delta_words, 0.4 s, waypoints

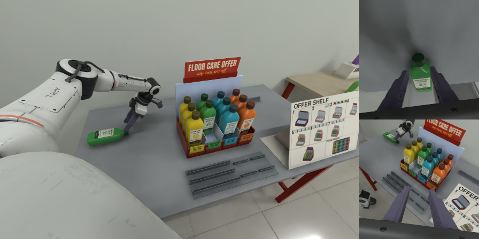R 438 179 220, -55 67 49, 67 0 74, 44. L -278 515 530, -60 79 -14, 27 3 -96, 50. Base. Head 36 42. Camera 593, 0 67 74, 100 0 0

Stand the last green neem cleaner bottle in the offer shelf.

R right 0 L left 9 down 43 near 1 tipaway 0 B500500500 E500500
